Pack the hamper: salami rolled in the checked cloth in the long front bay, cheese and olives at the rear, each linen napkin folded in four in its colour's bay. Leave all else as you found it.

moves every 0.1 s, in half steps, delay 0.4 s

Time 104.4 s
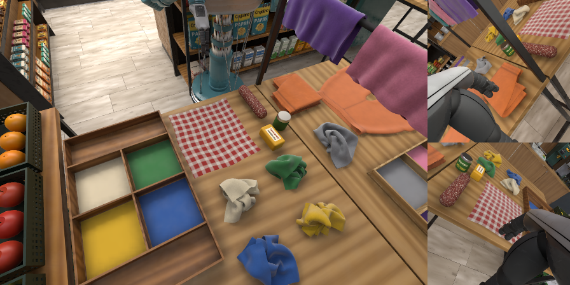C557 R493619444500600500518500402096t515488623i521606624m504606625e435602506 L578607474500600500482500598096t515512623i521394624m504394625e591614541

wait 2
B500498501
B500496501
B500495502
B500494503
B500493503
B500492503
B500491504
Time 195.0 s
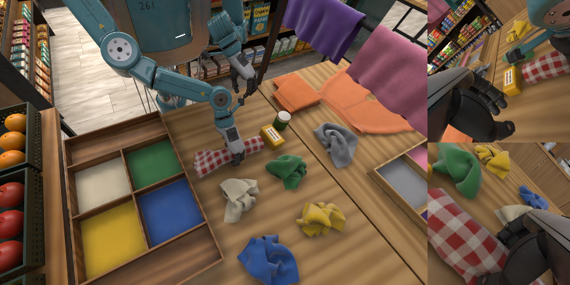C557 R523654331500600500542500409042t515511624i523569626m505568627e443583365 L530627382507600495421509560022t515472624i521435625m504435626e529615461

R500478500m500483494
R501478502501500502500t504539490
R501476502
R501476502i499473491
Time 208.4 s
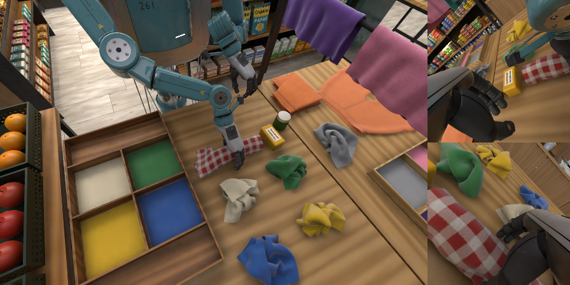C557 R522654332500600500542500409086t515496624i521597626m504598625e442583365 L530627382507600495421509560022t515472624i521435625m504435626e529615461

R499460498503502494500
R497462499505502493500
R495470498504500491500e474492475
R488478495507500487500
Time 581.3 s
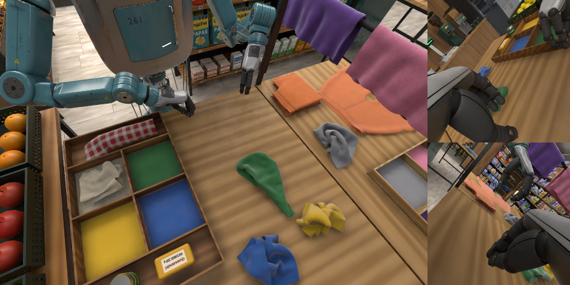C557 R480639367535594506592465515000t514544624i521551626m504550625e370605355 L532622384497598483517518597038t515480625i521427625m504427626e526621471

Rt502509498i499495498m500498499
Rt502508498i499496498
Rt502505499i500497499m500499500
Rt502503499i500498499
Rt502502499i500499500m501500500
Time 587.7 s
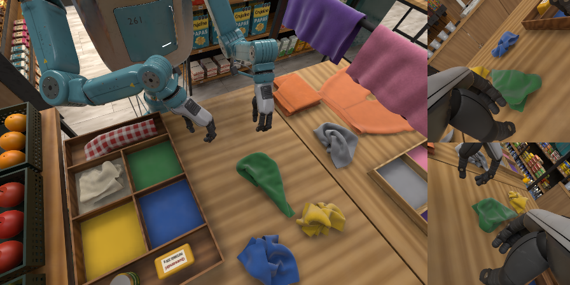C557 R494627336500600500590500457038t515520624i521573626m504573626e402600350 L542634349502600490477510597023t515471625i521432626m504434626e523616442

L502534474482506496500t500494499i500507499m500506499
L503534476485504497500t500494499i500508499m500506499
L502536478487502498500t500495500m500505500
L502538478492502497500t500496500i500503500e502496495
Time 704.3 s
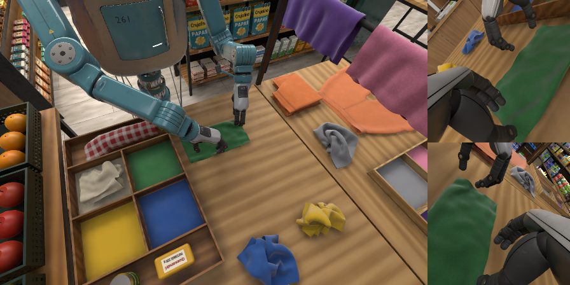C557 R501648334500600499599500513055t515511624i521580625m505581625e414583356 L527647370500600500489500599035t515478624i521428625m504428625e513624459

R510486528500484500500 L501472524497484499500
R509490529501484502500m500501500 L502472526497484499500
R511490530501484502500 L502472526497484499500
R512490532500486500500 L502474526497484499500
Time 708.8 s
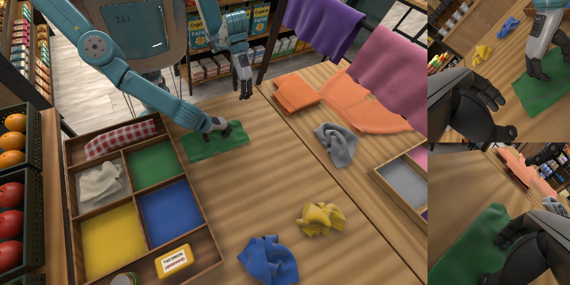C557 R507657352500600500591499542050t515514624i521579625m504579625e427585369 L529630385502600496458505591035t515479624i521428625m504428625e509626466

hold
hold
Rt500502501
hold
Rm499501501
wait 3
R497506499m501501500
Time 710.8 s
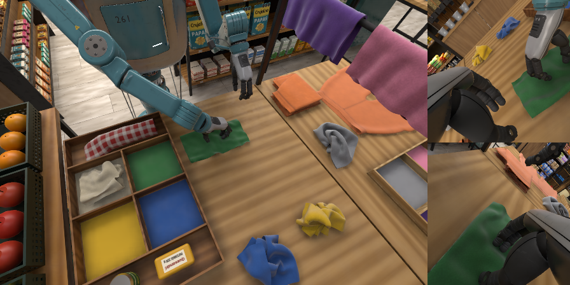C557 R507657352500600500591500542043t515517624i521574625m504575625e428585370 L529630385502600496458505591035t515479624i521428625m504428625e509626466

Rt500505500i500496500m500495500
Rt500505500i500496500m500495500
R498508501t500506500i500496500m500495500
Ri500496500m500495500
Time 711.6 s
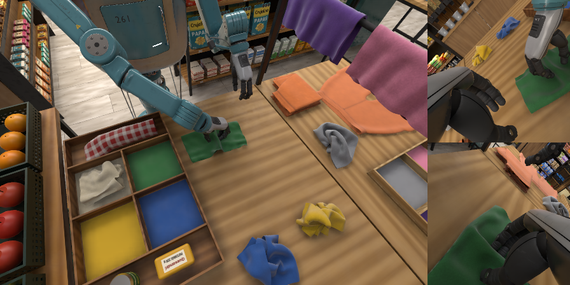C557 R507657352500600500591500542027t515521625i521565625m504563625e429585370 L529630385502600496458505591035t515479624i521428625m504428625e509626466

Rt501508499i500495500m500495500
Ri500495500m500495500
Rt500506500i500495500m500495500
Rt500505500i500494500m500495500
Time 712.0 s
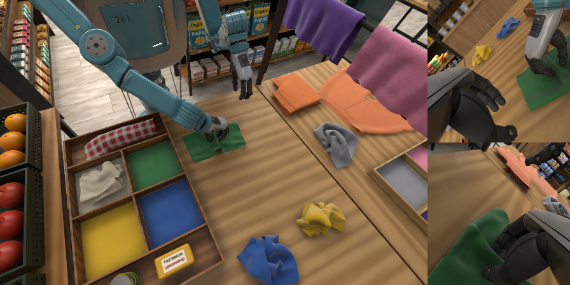C557 R507656352500600500591500542016t515527625i521560625m504557625e428585370 L529630385502600496458505591035t515479624i521428625m504428625e509626466

Rt500506500i500494500m500495500
Rt500507500i500493499m500495500
Rt500507499i500494498
Rt500505499i500496499m500498499
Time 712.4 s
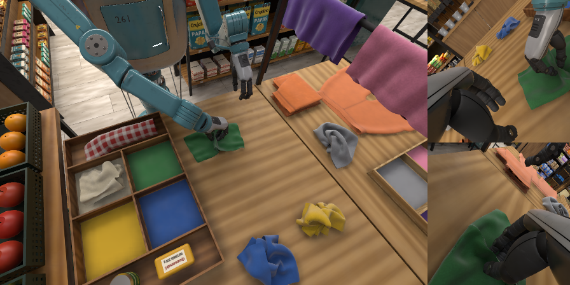C557 R508656352500600500591499542007t515532625i521555626m504552626e428585370 L529630385502600496458505591035t515479624i521428625m504428625e509626466

Rt501514496i499492497m500495497
Rt502524491i498487494m500491495
Rt503531487i498482491m501489494
hold
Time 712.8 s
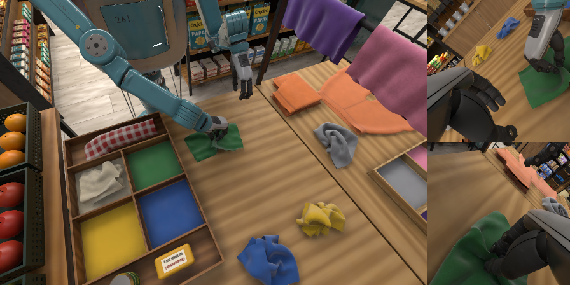C557 R508656352501600500591499542000t515534626i521548625m504549626e428585370 L529630385502600496458505591035t515479624i521428625m504428625e509626466

Ri496485492
Ri498483492
hold
Ri498482491
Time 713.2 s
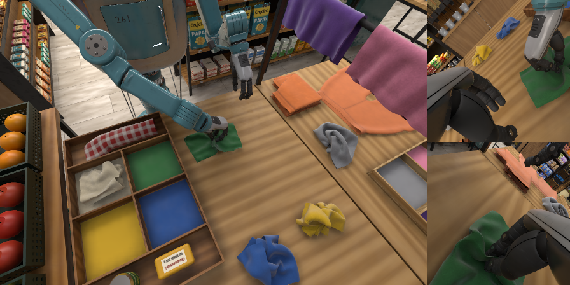C557 R508656352501600500591499542000t514535625i521548625m502547626e428585370 L529630385502600496458505591035t515479624i521428625m504428625e509626466

hold
hold
hold
R499498498
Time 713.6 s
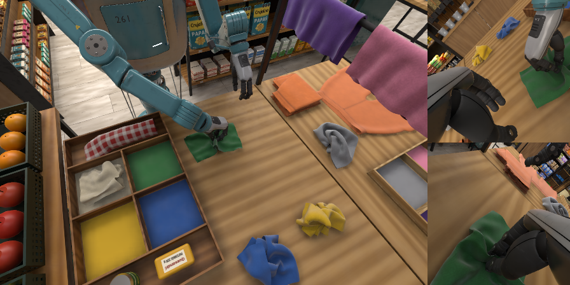C557 R508656352501600501591499542000t514536625i521548625m502547625e428585370 L529630385502600496458505591035t515479624i521428625m504428625e509626466

R496492497
R495484498
R494474501498498501500
R496470502
R498470501
R497470499
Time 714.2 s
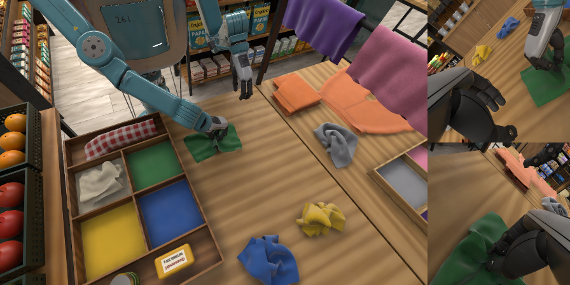C557 R507655352500600500591500542000t514536625i521548625m502547625e427585369 L529630385502600496458505591035t515479624i521428625m504428625e509626466

R496470500
R496470500500502500500
R496470502
R496470502
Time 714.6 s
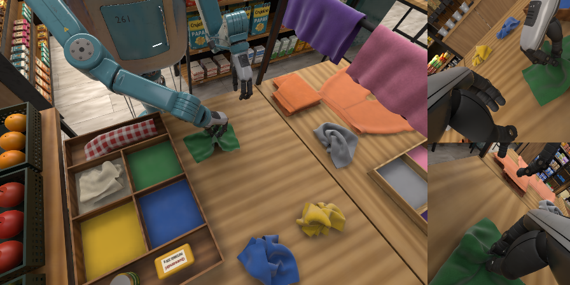C557 R507648352500600499590500543000t514536625i521548625m502547625e421584362 L529630385502600496458505591035t515479624i521428625m504428625e509626466

R495472503
R495470503
R496470502500502500500e488476481
R496470502
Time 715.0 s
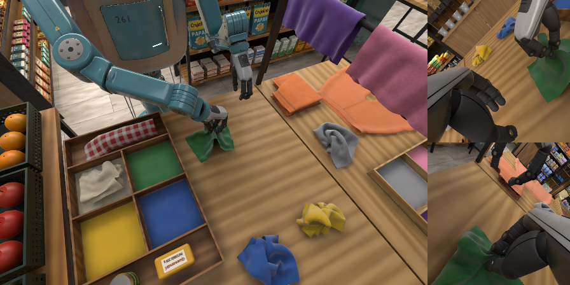C557 R506642352500600499591500542000t514536625i521548625m502547625e418582359 L529630385502600496458505591035t515479624i521428625m504428625e509626466

R496470505
R496470505503502501500
R496470505
R494472505
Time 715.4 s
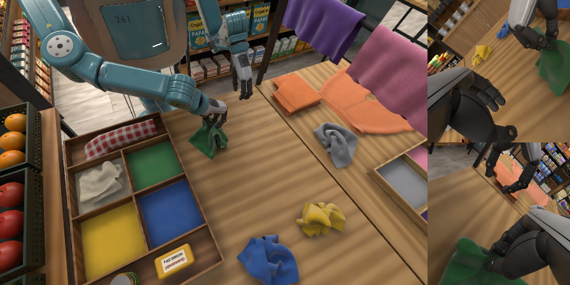C557 R505635352500600499591501541000t514536625i521548625m502547625e415578355 L529630385502600496458505591035t515479624i521428625m504428625e509626466

R494472505
R494470505
R496472505500502500500
R496478505
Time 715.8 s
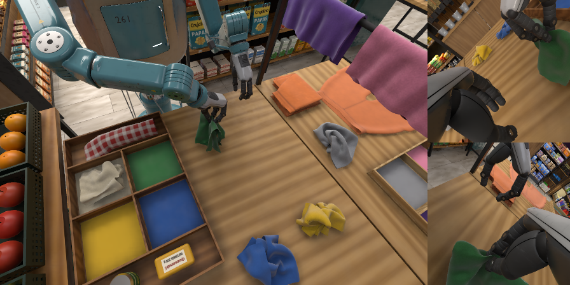C557 R504629354500600500592500540000t514536625i521548625m502547625e413575352 L529630385502600496458505591035t515479624i521428625m504428625e509626466

R497484504
R499490503
hold
hold
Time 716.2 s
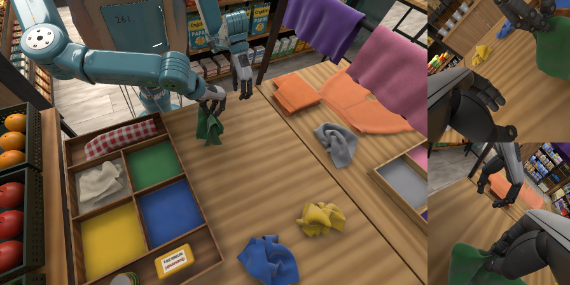C557 R503623354500600500592500539000t514536625i521548625m502547625e411572350 L529630385502600496458505591035t515479624i521428625m504428625e509626466

hold
hold
hold
hold
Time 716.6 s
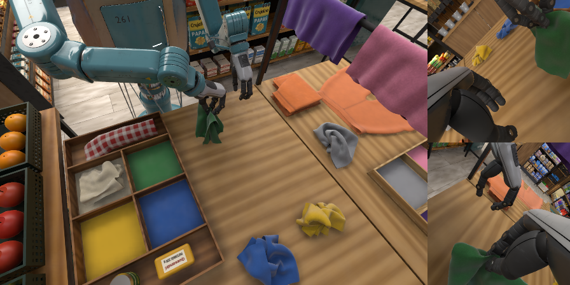C557 R502622355500600500592500539000t514536625i521548625m502547625e411572350 L529630385502600496458505591035t515479624i521428625m504428625e509626466

hold
hold
R492494497500506500500
R487484496500512500500
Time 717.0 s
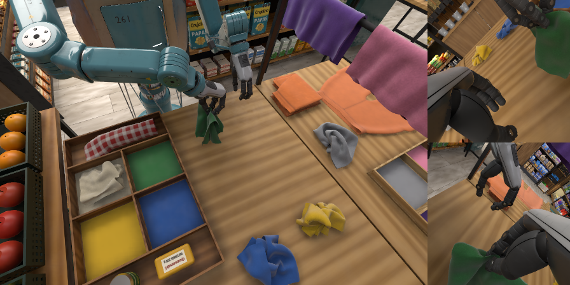C557 R502622355500600500592500539000t514536625i521548625m502547625e411572350 L529630385502600496458505591035t515479624i521428625m504428625e509626466

R478476493499520498500e466474477
R473470492500524500500e458472477
R468468490500526500500
R469470492500528500500
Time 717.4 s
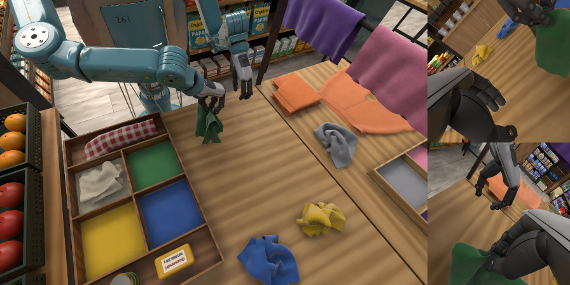C557 R501621355500600500593500536000t514536625i521548625m502547625e410572350 L529630385502600496458505591035t515479624i521428625m504428625e509626466

R470476491500528500500
R469480489502526499500
R468488490502526499500
R468492490500528500500
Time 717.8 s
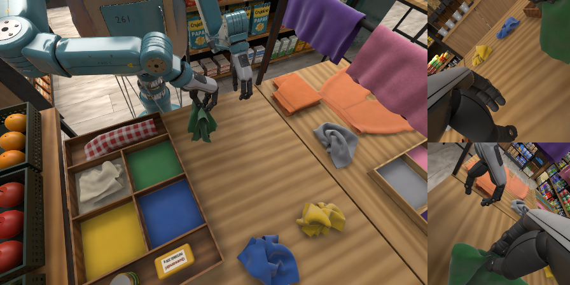C557 R495614352500600499599500516000t514536625i521548625m502547625e399566344 L529630385502600496458505591035t515479624i521428625m504428625e509626466

R468494490501528502500
R468496490501528502500
R468496490500528500500
R469496492500526500500e475490495
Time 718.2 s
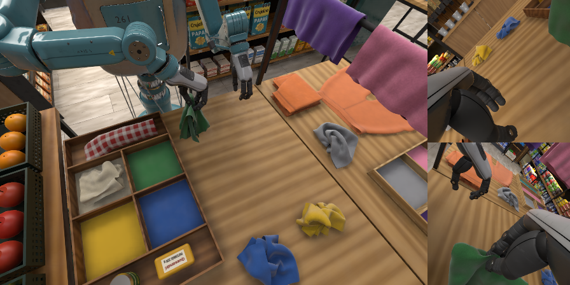C557 R488611350501600500600499496000t514536625i521548625m502547625e392563342 L529630385502600496458505591035t515479624i521428625m504428625e509626466

R468496490500526500500e473492496
R468498490501528502500e476494497
R468498490501528502500
R468498490498528501500
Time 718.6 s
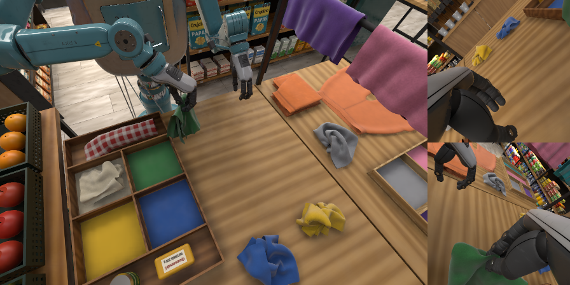C557 R481610348501600500597499476000t514536625i521548625m502547625e385562340 L529630385502600496458505591035t515479624i521428625m504428625e509626466

R468498490500528500500
R465498489500526500500
R465498489500526500500
R465500489501528502500
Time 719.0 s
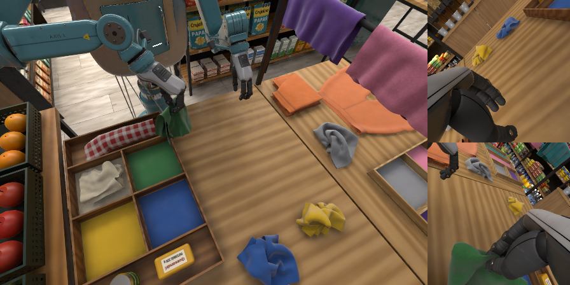C557 R474609346500600500590500456000t514536625i521548625m502547625e380561340 L529630385502600496458505591035t515479624i521428625m504428625e509626466

R463500490501528502500
R462500488500526500500
R462504488500526500500
R462506488500528500500
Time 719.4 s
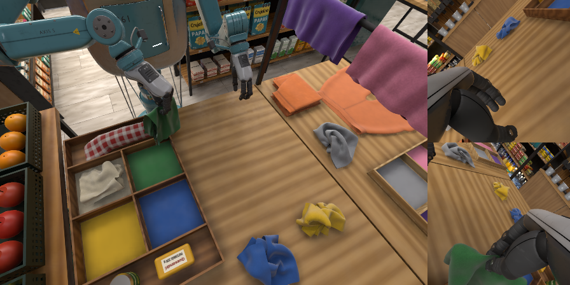C557 R466609343500600500579500439000t514536625i521548625m502547625e375562340 L529630385502600496458505591035t515479624i521428625m504428625e509626466

R462508488499528503500e482498500
R461510486499526503500e480498501
R460512487500526500500e479504502
R460514487500526500500e479508502
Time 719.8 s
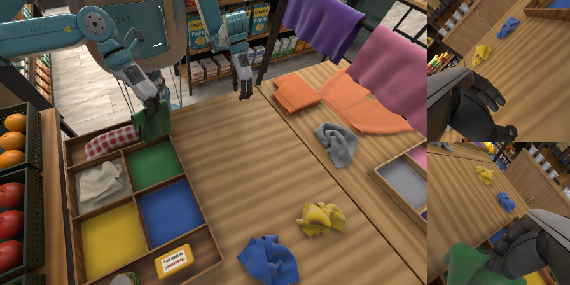C557 R458610341501600500565500424000t514536625i521548625m502547625e370563340 L529630385502600496458505591035t515479624i521428625m504428625e509626466

R468512490500522500500e483506502
R476508492500516500500
hold
hold
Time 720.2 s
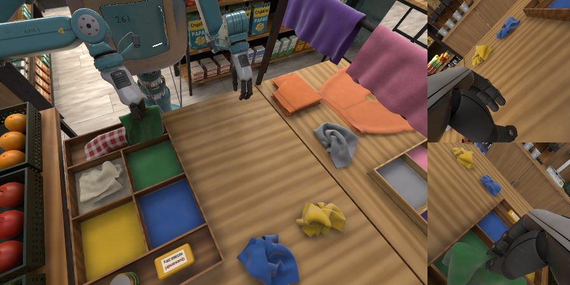C557 R449612338500600500549500413000t514536625i521548625m502547625e366563340 L529630385502600496458504591035t515479624i521428625m504428625e509626466

R500502500
hold
hold
hold
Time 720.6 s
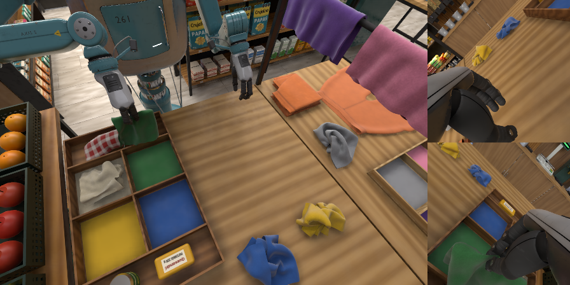C557 R446613337501600500542500409000t514536625i521548625m502547625e364564341 L529630385502600496458505591035t515479624i521428625m504428625e509626466

hold
hold
hold
hold
hold
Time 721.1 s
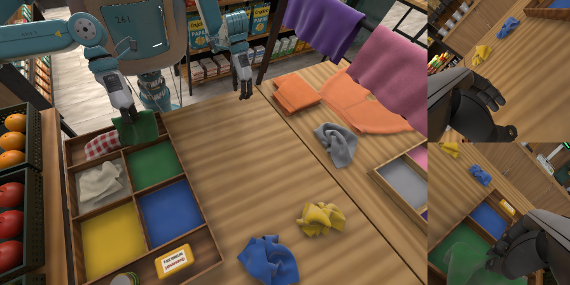C557 R446613337500600500543500410000t514536625i521548625m502547625e364564341 L529630385502600496458505591035t515479624i521428625m504428625e509626466

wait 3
R504502500
R511504499
R515508499
R518512500500502500500
R516514501
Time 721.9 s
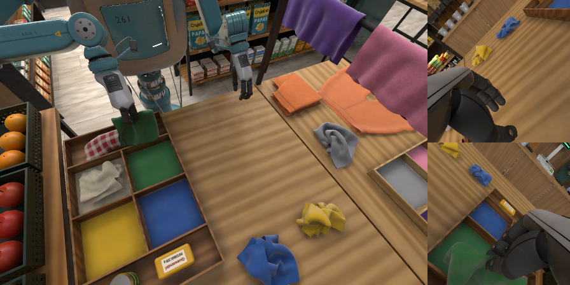C557 R446613337500600500543500410000t514536625i521548625m502547625e364564341 L529630385502600496458505591035t515479624i521428625m504428625e509626466

R512516501
R507518501
R502518499
R500520500
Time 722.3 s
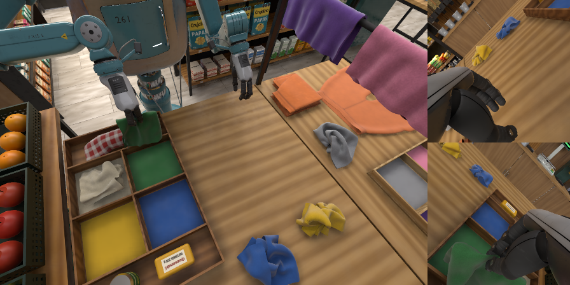C557 R449615337500600500542500409000t514536625i521548625m502547625e367565340 L529630385502600496458505591035t515479624i521428625m504428625e509626466

R499522503
R499522503
R499522503
R499522503501500502500
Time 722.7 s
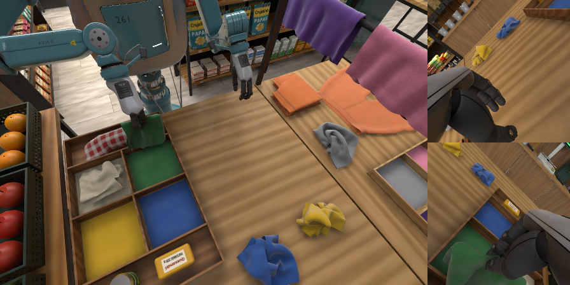C557 R451619337500600500542500409000t514536625i521548625m502547625e369568341 L529630385502600496458505591035t515479624i521428625m504428625e509626466

R497520504
R493520504
R491518505e492502502
R491514505
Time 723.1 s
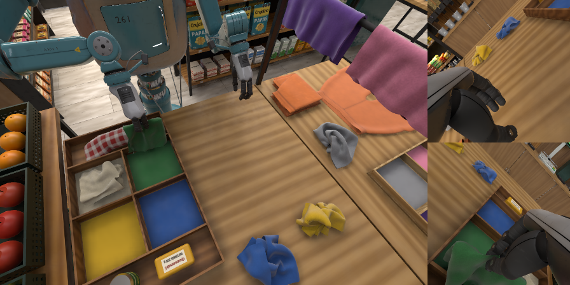C557 R451624338500600500542500409000t514536625i521548625m502547625e369570341 L529630385502600496458505591035t515479624i521428625m504428625e509626466

R493510504
hold
hold
hold
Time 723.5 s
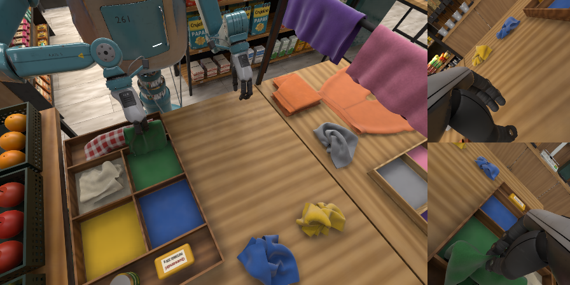C557 R449628338500600500542501409000t514536625i521548625m502547625e368572342 L529630385502600496458505591035t515479624i521428625m504428625e509626466

hold
hold
R501500497
R502502495
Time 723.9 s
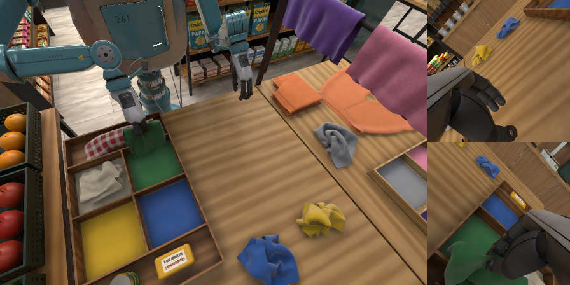C557 R449629339500600500542500409000t514536625i521548625m502547625e368572342 L529630385502600496458505591035t515479624i521428625m504428625e509626466

R502502490
R502506486
R501508481
R503508480499500498500
R503508480
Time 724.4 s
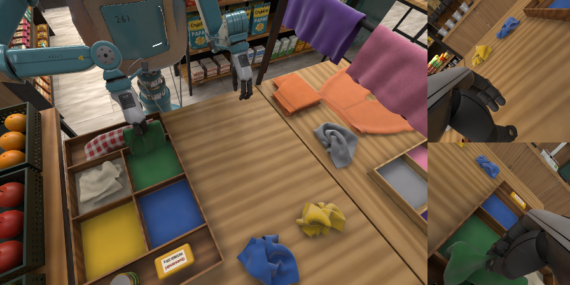C557 R449629338500600500542500409000t514536625i521548625m502547625e368572342 L529630385502600496458505591035t515479624i521428625m504428625e509626466

R504510482
R504512482
R505512484
R504512482
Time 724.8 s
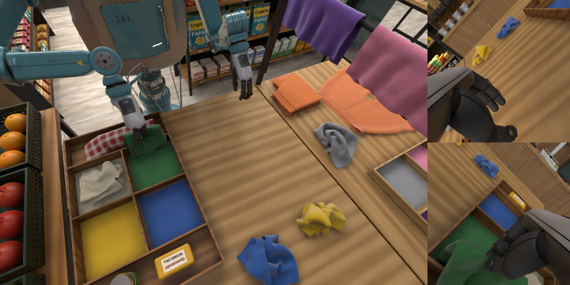C557 R449631334500600500542500409000t514536625i521548625m502547625e367572342 L529630385502600496458505591035t515479624i521428625m504428625e509626466

R505512484
R507514483
R507514483
R505514484
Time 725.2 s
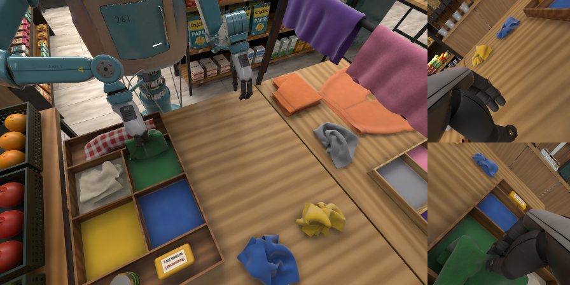C557 R450634330500600500542500409000t514536625i521548625m502547625e368574342 L529630385502600496458505591035t515479624i521428625m504428625e509626466

R505512484
R506512486
R508514485
R507514483e510498497
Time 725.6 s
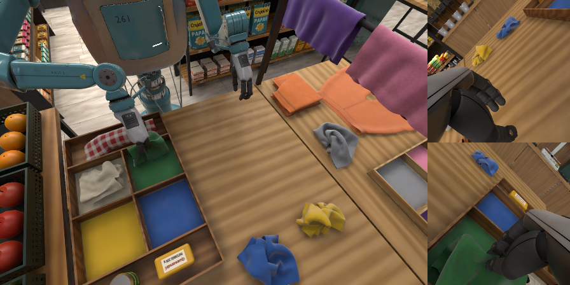C557 R452636327500600500542500409000t514536625i521548625m502547625e369575342 L529630385502600496458505591035t515479624i521428625m504428625e509626466

R507512483
R507512483
R508514485
R508512485
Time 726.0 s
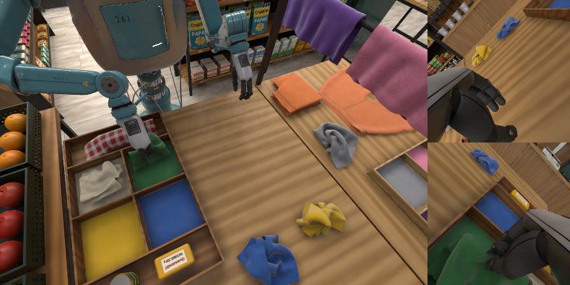C557 R453639323500600500542500409000t514536625i521548625m502547625e370576343 L529630385502600496458505591035t515479624i521428625m504428625e509626466

R507510487
R504508491
hold
hold
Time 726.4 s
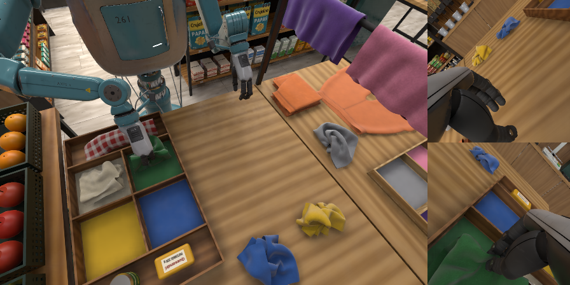C557 R455642319500600500542500409000t514536625i521548625m502547625e373576342 L529630385502600496458505591035t515479624i521428625m504428625e509626466

hold
R502502499
R504504495
R507508492
R506510490
R505512488
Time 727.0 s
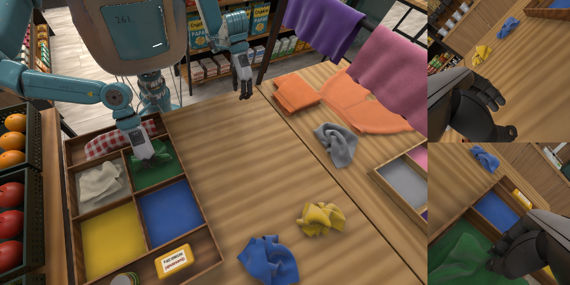C557 R455643318500600500542500409000t514536625i521548625m502547625e373577343 L529630385502600496458505591035t515479624i521428625m504428625e509626466

R505512488500498500500
R506512490
R507512492
R506512490
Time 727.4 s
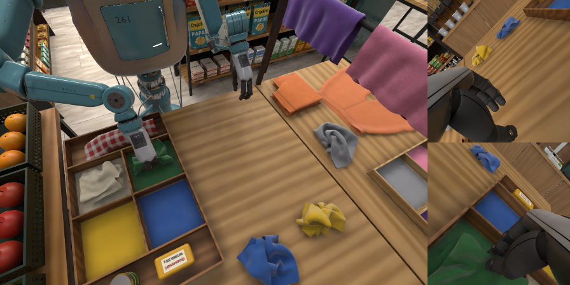C557 R457645316500600500542500409000t514536625i521548625m502547625e375578343 L529630385502600496458505591035t515479624i521428625m504428625e509626466

R506512490
R505512488
R506512490
R505510493
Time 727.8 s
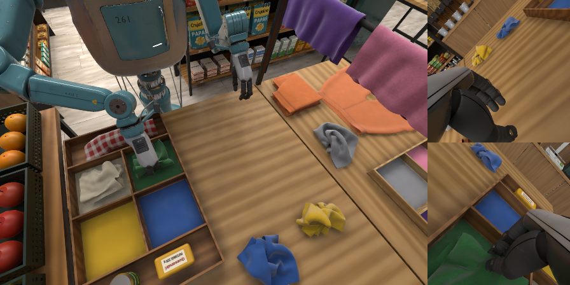C557 R458648314500600500543500410000t514536625i521548625m502547625e377579343 L529630385502600496458505591035t515479624i521428625m504428625e509626466

R503508494
hold
hold
hold
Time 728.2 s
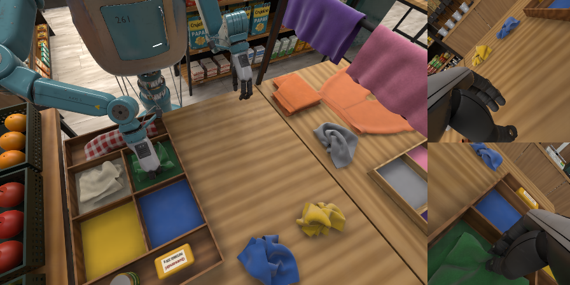C557 R459650312500600500543500410000t514536625i521548625m502546625e379580344 L529630385502600496458505591035t515479624i521428625m504428625e509626466

R499500503t504525489i498486493m502494496
R497498504t502511496i499500499m501504499
R497496504t501494499i500515501m500518501
Rt501487500i500519501m501519500
R499498503501502502500t501484501i500520500m501515500
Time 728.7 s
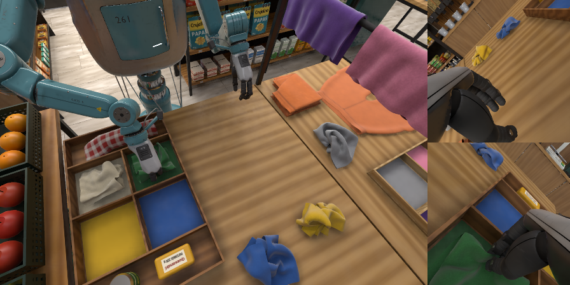C557 R460651311500600500543500410000t514536625i521548625m502547625e379581344 L529630385502600496458505591035t515479624i521428625m504428625e509626466

R497498504t500491501i500510500m501509500
R499496503i500503499m501505500
R499496503i500499500m501504500
hold
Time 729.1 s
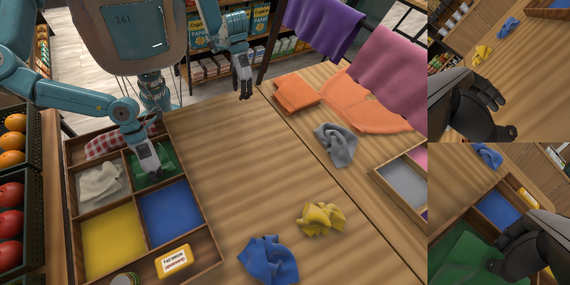C557 R459651312500600500543500410019t515530624i521564626m503564625e379580344 L529630385502600496458505591035t515479624i521428625m504428625e509626466

hold
hold
R500492500m500501501
R500480500
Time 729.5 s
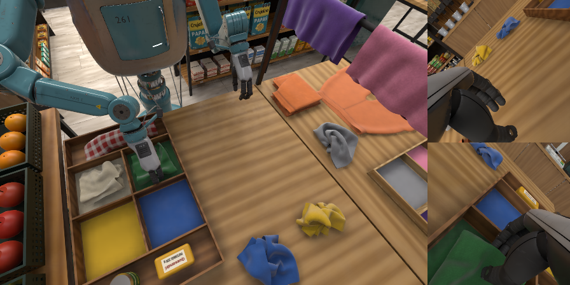C557 R459650313500600500542500409031t515524625i521570625m504570625e379580344 L529630385502600496458505591035t515479624i521428625m504428625e509626466

R500470500m500499501e495478494
R498462501m500499500
R497462504
R496462505
R492464506
